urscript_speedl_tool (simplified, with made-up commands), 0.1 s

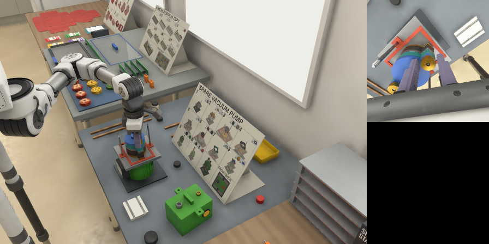R -187 753 894, 0 100 0, 1 0 -100, 33. Base. Camera 953, -2 60 80, 100 3 0

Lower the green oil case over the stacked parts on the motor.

speedl(in_tool([-0.001, 0.000, -0.080, 0.00, 0.00, 0.00]), a=5)
rq_move(179)
set_base([0.000, 0.000, 0.00])
